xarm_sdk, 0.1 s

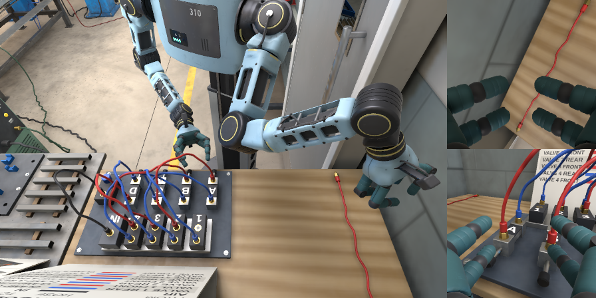R 300 99 939, 63 77 0, 77 -63 4, 60, tips 19 -38 131, 19 38 131, -19 38 131, -19 -38 131. L 276 618 1113, -6 49 -87, 78 -52 -34, 22, tips 19 19 109, 19 -19 109, -19 -19 109, -19 19 109. Base. Camera 670 483 1591, -52 -38 -77, -53 84 -6
right.set_servo_cartesian([299.8, 99.5, 939.1, 83.1, -87.7, 147.5])
right.set_gripper_position(460)
right.move_thumb(18.6, -38.3, 131.2)
right.move_index(18.6, 38.3, 130.6)
right.move_middle(-18.6, 38.4, 131.1)
right.move_ring(-18.6, -38.4, 131.2)
left.set_servo_cartesian([276.4, 617.9, 1112.7, -158.5, -20.4, 48.7])
left.set_gripper_position(166)
left.move_thumb(18.6, 18.8, 108.9)
left.move_index(18.6, -19.2, 109.1)
left.move_middle(-18.6, -19.1, 109.1)
left.move_ring(-18.6, 18.7, 108.9)
base.move(0.0, 0.0, 0.0)

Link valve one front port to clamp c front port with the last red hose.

right.set_servo_cartesian([274.2, 126.7, 936.2, 103.2, -88.0, 130.4])
right.set_gripper_position(457)
right.move_thumb(18.6, -38.9, 130.8)
right.move_index(18.6, 38.0, 130.6)
right.move_middle(-18.6, 38.3, 131.2)
right.move_ring(-18.6, -39.0, 130.4)
left.set_servo_cartesian([221.0, 614.6, 1073.5, -169.1, -17.9, 54.3])
left.set_gripper_position(164)
left.move_thumb(18.5, 18.7, 108.9)
left.move_index(18.6, -19.9, 109.5)
left.move_middle(-18.6, -18.9, 109.0)
left.move_ring(-18.6, 18.7, 109.0)
